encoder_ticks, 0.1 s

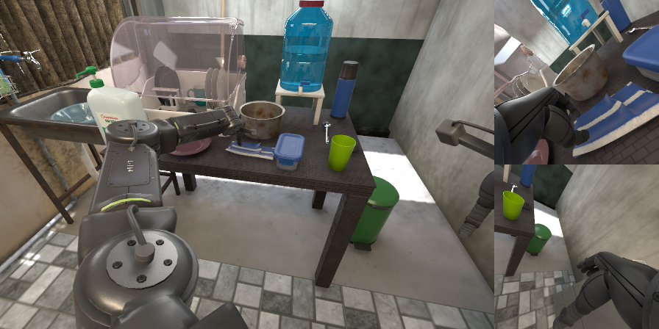R joints 123 9 -99 94 -95 81 -94, 498 71 254, 0 0 -100, 100 0 0, 81, tips 13 -10 103, 18 89 104, 3 90 105, -11 90 102, -24 88 86. L joints 71 84 -83 69 51 -39 54, 500 712 62, 17 19 -97, -67 -70 -26, 14, tips 13 -21 104, 13 -58 105, 5 -36 63, -8 -34 56, -18 -33 50. Torso joints 540. Camera 101 75 505, 45 67 -60, 83 -56 0
3443,2148,924,3120,966,2968,980,81,13,-10,103,18,89,104,3,90,105,-11,90,102,-24,88,86,2859,3009,1109,2837,2630,1605,2665,14,13,-21,104,13,-58,105,5,-36,63,-8,-34,56,-18,-33,50,540

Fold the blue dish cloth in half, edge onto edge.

3442,2148,923,3119,965,2968,980,81,13,-10,103,18,89,104,3,90,105,-11,90,102,-24,88,86,2809,3135,1074,2969,2426,1714,2893,15,13,-19,104,13,-59,105,5,-36,63,-8,-34,55,-18,-33,50,540
